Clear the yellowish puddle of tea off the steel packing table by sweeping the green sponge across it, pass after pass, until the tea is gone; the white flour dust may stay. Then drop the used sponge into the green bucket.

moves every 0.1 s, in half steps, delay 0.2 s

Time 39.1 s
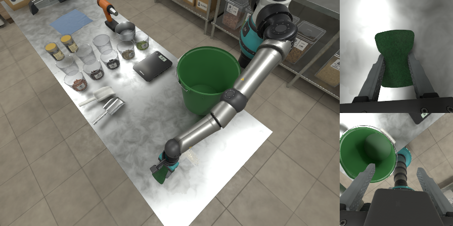C563 R518582414500600500505500600080e553555462 L483708277477594476428500569040e549628327

L522504474498494499500
L523504472498494499500
L526504475500494500500
L530504473500492500500
L532504474500492500500
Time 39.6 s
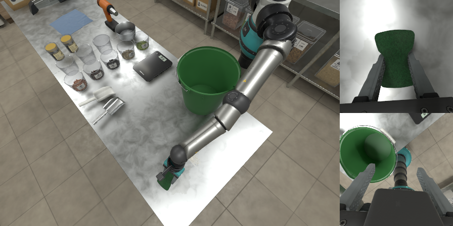C563 R518582414500600500505500600080e553555462 L489708270479594474424500565040e551629325

L532502474500492500500
L532502474500492500500
L532502474500494500500
L532502474500494500500
L532502474498492499500
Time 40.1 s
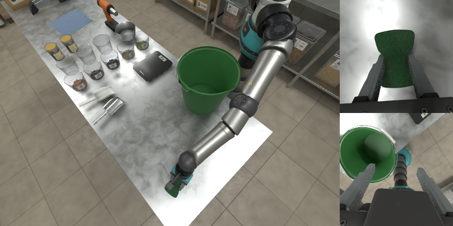C563 R518582414500600500505500600080e553555462 L497708263480594473419500559040e556628322

L530504477500492497500
L528502479501494498500
L527502480500494500500
L529502482500494500500
L526502485500494500500
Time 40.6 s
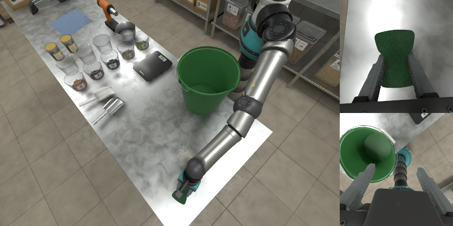C563 R518582414500600500505500600080e553555462 L505708257482594472416500554040e560628320

L524502485500494500500
L520504487500496500500
L521504486500496500500
L520502487501496498500
L513502492
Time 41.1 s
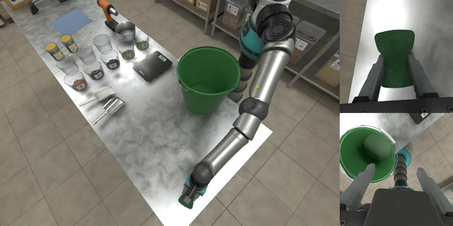C563 R518582414500600500505500600080e553555462 L512708253483594471413499549040e564627317

hold
hold
hold
L505500504
L514498511498498499500
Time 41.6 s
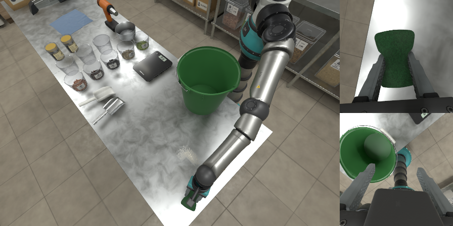C563 R518582414500600500505500600080e553555462 L514708251484594471412500548040e564628317

L520496523
L524496535
L524498541
L525500544502500501500
L520504543
